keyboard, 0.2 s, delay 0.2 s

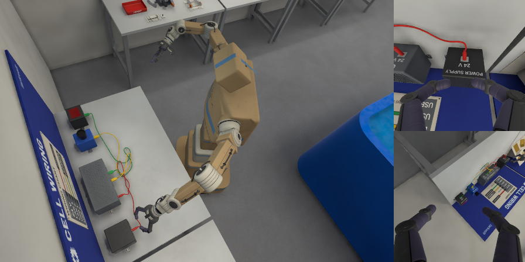R -117 1275 1227, -51 46 -73, 29 -71 -64, 92, tips 0 -55 146, 0 54 147. L -115 1344 176, -61 75 -27, 52 11 -85, 36, tips 0 30 131, 0 -23 131. Base. Camera 2276, 12 87 47, 99 -14 0

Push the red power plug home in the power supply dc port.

R> x1 L> a3 f23 s5 k1 x10 thumb 0 -3 0
